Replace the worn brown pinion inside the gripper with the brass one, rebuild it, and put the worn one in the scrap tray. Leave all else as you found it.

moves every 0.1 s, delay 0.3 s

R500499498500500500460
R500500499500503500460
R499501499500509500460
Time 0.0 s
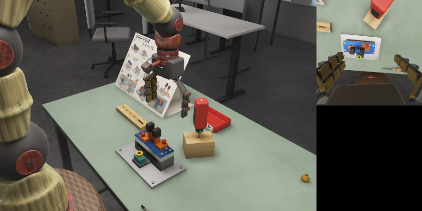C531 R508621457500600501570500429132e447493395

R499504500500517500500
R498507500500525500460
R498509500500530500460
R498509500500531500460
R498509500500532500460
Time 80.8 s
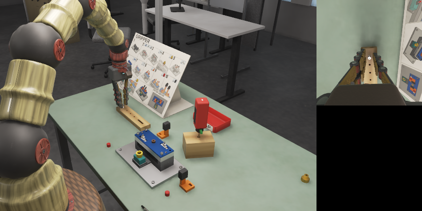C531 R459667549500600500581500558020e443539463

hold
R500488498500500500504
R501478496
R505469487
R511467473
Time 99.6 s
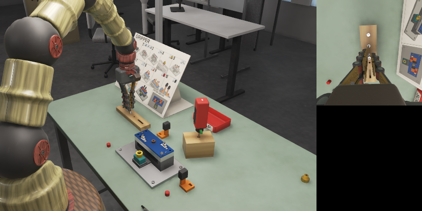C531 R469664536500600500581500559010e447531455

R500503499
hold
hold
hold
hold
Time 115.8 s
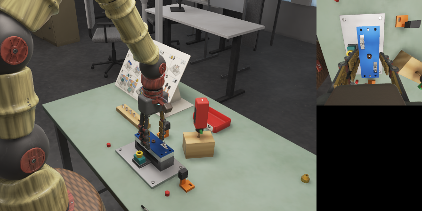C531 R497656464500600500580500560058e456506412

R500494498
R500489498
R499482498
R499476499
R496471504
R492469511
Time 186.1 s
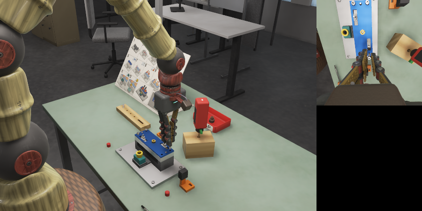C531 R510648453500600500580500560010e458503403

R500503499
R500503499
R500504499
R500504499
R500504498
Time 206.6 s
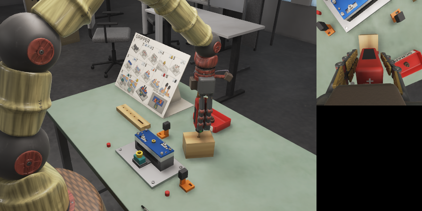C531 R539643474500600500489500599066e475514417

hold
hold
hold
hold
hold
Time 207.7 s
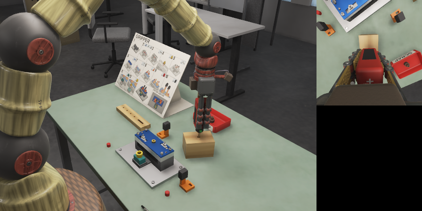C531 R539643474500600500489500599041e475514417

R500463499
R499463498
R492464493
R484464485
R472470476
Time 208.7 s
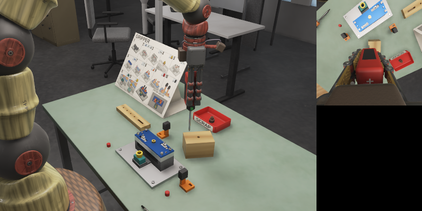C531 R526614464502600501489500599041e457499402

R483518485500500501500
R493517493
R499510498
R500502499
hold
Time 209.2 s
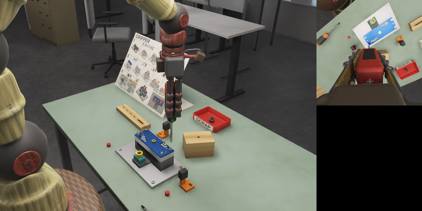C531 R512618452501600501489499599041e445494391

hold
hold
R500498499
R500501499
R500503499
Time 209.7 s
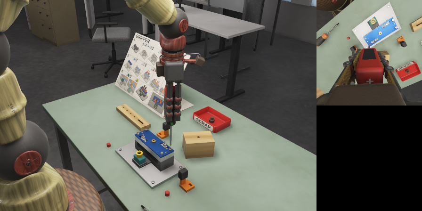C531 R511620452501600501489500599041e446495392

R499505499501500500500
R499505499
R499505498
R500504498
R500505498
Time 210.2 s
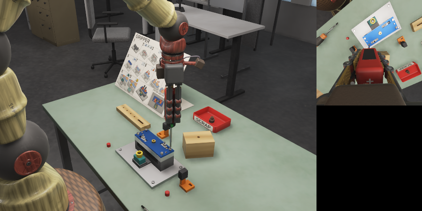C531 R511623452501600501489499599041e447495392

R500506498
R499507498
hold
hold
R499506498
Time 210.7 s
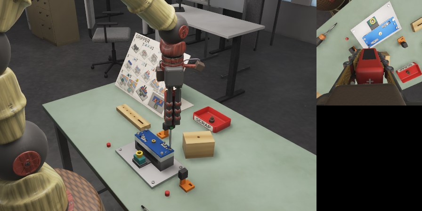C531 R511624452501600502490499599041e448496393

hold
R499506498
hold
hold
R499506497
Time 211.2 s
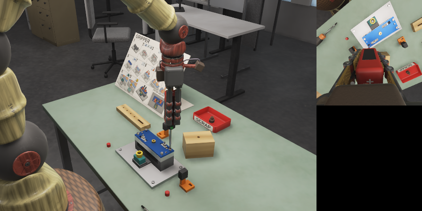C531 R511624452501600501489499599041e448496393

hold
hold
R499506498
hold
hold
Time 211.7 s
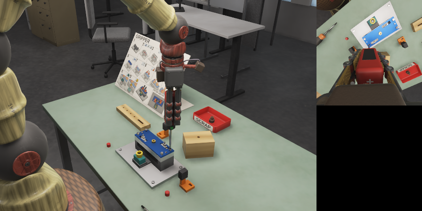C531 R511625452501600502489499599041e448496393

hold
hold
R499506497
hold
hold
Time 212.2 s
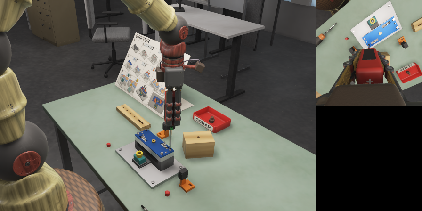C531 R511625452501600501489499599041e448496394

R499506498
hold
hold
hold
hold
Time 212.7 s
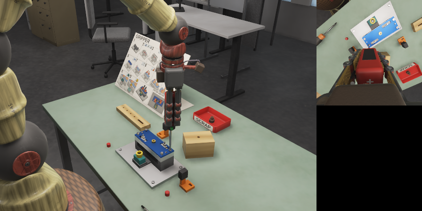C531 R511625452501600501489499599041e448496394

hold
R498506498
hold
hold
hold
R499496498500500500500
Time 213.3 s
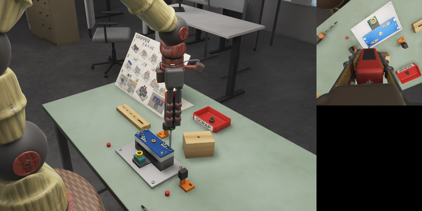C531 R512625452501600501487499599041e448496394

R498485498500499500500
R497472497
R494466494
R485479487
R479495483500501500500
R483510486500502500500
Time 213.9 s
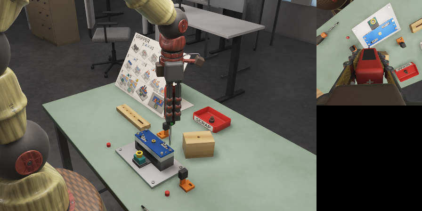C531 R510617451501600501487499599041e444494389

R493515494500502501500
R500512498499501501500
hold
hold
hold
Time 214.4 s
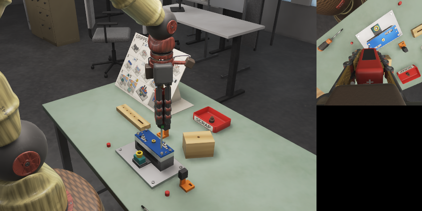C531 R504620447501600501489499599041e440493386

hold
hold
R500500500
R499502499501501499500
R499504498
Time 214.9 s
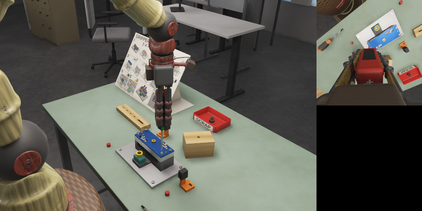C531 R504621446501600501489499599041e440493387

R499504498
R500505499
R500505499
R500505498
R499506498
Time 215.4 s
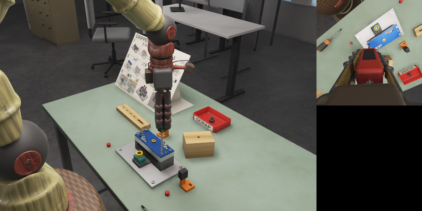C531 R504623447502600502490499599041e441493387

hold
hold
hold
R499506498
hold
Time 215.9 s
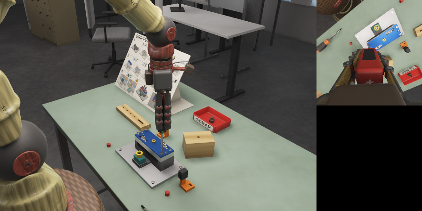C531 R504624447502600501490499599041e442494388

hold
hold
hold
hold
R499505498
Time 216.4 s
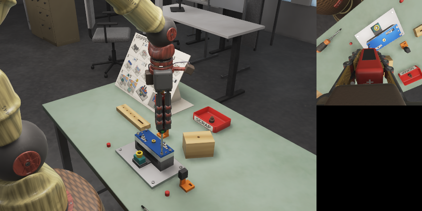C531 R504624447502600501490499599041e442494388

hold
R499505498
R499505498
R499505498
hold
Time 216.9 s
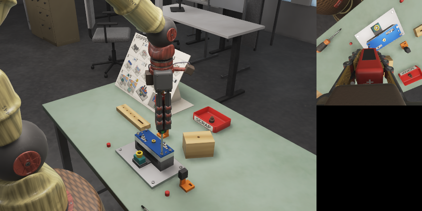C531 R504625447502600501490499599041e442494388

R499505498
R499505498
R499505498
hold
R499506498
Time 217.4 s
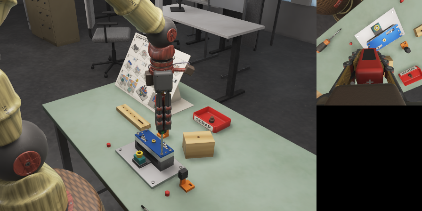C531 R504625447502600501490499599041e442494388

hold
hold
hold
hold
hold
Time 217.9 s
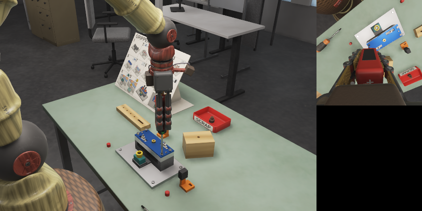C531 R504625447502600501489499599041e442494389

R499506498
hold
hold
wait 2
R499497498500500499500
R499487498500499499500
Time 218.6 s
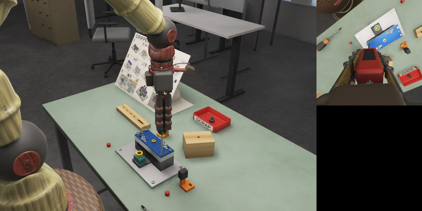C531 R504625447502600501488499599041e442494389

R499474498500499500500
R497465500500499500500
R490467509
R483473521
R477482533
R472492539
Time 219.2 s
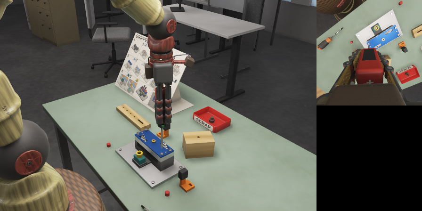C531 R504618447502600501487499599041e438492385

R470498541
R470502539501501501500
R473510534
R478518526502502501500
R488522515
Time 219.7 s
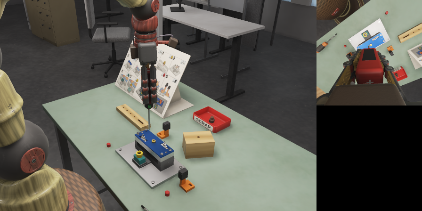C531 R491610464503600500487500599041e436492388

R496518504501501500500
R500510498
R500502498501501500500
hold
hold
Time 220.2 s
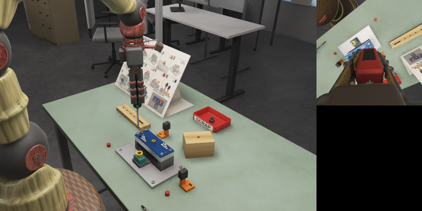C531 R483620476503600501489500599041e439495397

hold
R500501499
R499503498500499500500
R499505498
R500504498
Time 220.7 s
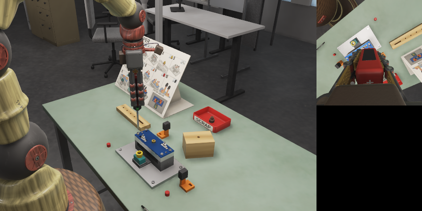C531 R482621476502600501490499599041e439495398

R500505498
R500505498
R499505498
R500506498
R500507498
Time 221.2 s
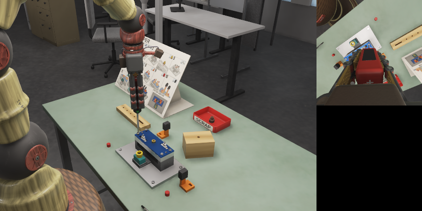C531 R482624476502600501489499599041e440495399

hold
R500506498
hold
hold
R499506497
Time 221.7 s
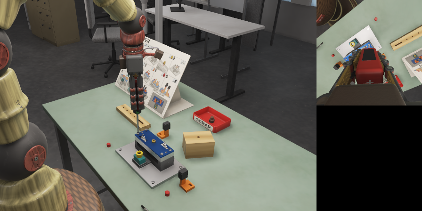C531 R482624476502600501489499599041e440496400

hold
hold
hold
hold
hold
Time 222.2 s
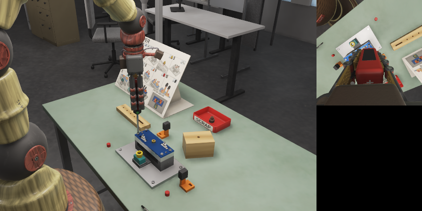C531 R482625476502600501489499599041e440496400

R500506497
hold
hold
hold
R499505498
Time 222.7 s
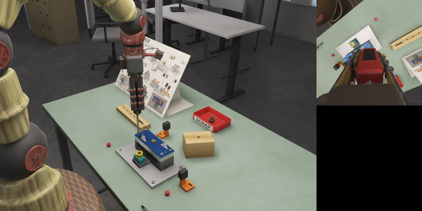C531 R482625476502600501489499599041e440496400

hold
R499506497
hold
hold
R500506498
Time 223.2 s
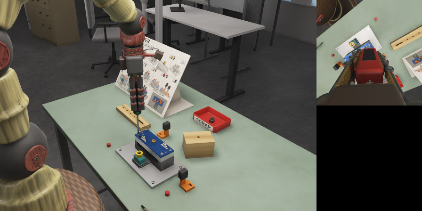C531 R482625476502600501489499599041e440496400

hold
hold
hold
hold
hold
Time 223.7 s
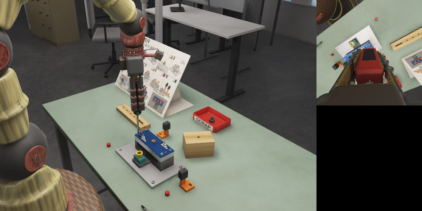C531 R482625476502600502487499599041e440496400

hold
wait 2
R499498497501501499500
R499489497501499499500
R500477497
R501467499
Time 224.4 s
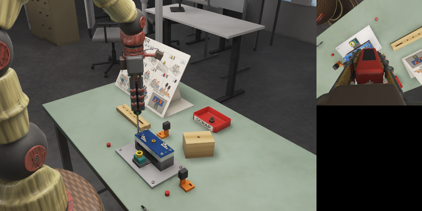C531 R482625476502600501487499599041e441496400

R506472502
R513482509
R518497513
R518508513500501500500
R511514507500502500500
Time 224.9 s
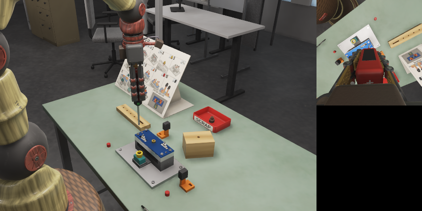C531 R484615476503600502487498599041e438494395

R503513500500502500500
R499507497501502499500
hold
hold
hold
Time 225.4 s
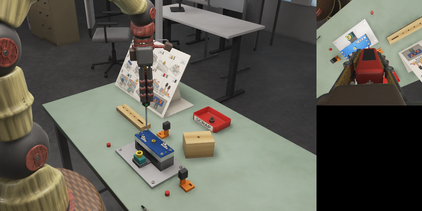C531 R490621481503600501489499599041e443496403

R500499499
hold
hold
hold
R500498498
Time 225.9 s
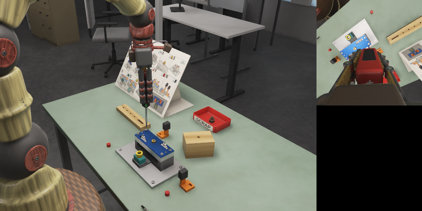C531 R490621481503600502490499599041e443496403

hold
hold
hold
R500499498
R499502498
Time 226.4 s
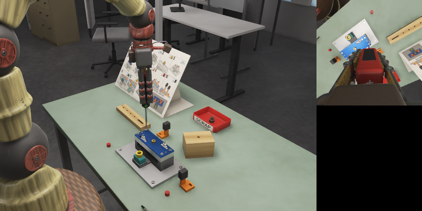C531 R490621481503600502490499599041e443497403

R499504498
R500505498
R501504498
R500504498
R500505498
R500506498
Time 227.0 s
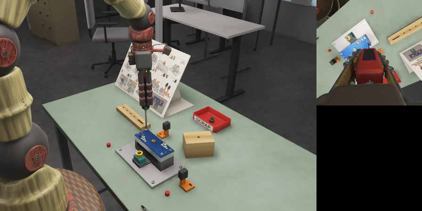C531 R489624481503600501490499599041e444497404

hold
R500507498
hold
R500506497
hold
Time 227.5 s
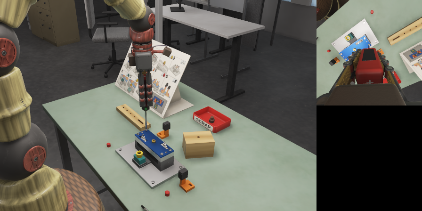C531 R489624481503600502490499599041e444497405

hold
hold
hold
hold
hold
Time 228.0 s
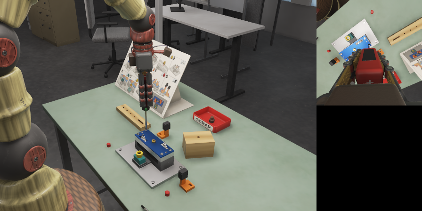C531 R490624481502600501490499599041e444498405

R500506498
hold
hold
hold
hold
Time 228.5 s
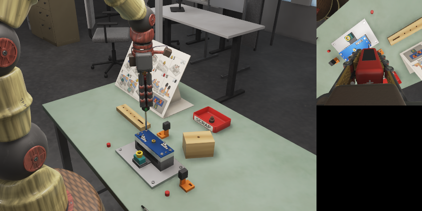C531 R490625481502600501490499599041e444498405

R500506497
hold
hold
hold
hold
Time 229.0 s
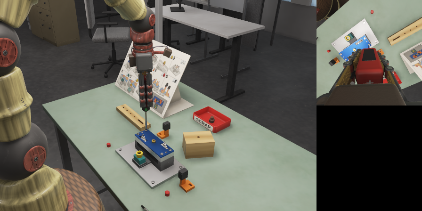C531 R490625481502600501490499599041e444498405

R499506498
hold
hold
R500505497500500500500
hold
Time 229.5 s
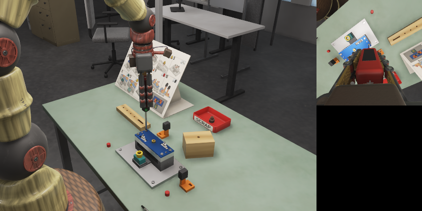C531 R490625481503600501490499599041e444498405

hold
R499506497
hold
hold
hold
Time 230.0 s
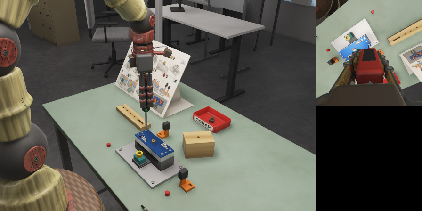C531 R490625481503600502487499599041e445498405

R499497497500501500500
R500488497500499500500
R500475497
R503463497
R516467495
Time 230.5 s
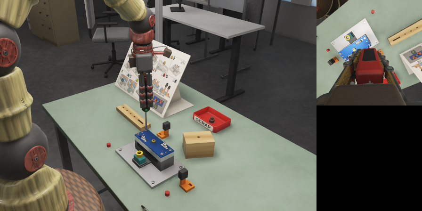C531 R490625481503600502487499599041e444498405

R531477494
R545488494
R551497493
R552501491
R551502491
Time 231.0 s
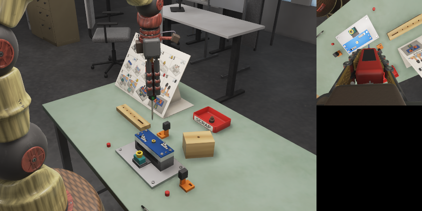C531 R498612479502600502486499599041e444495401

R550504490500501498500
R549508491
R545515492500502499500
R538521493
R522522495
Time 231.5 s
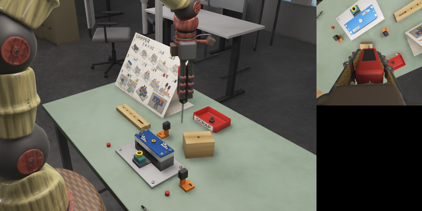C531 R525614476502600501487499599041e457499406

R507519497501501499500
R499509499
hold
R499497499500500499500
hold
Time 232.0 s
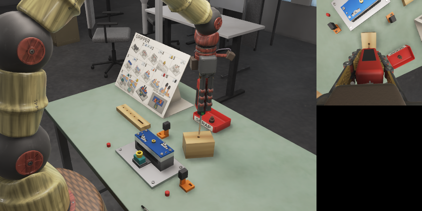C531 R539625474502600501490499599041e468506411

hold
hold
hold
R499496499
hold
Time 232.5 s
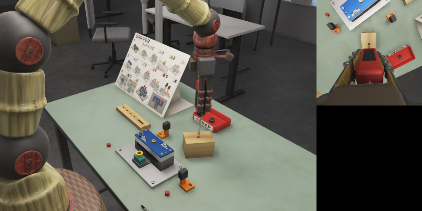C531 R539626474503600501490499599041e468506411

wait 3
R500499498
R499501498500500499500
R499503498
R499502498
R500502499
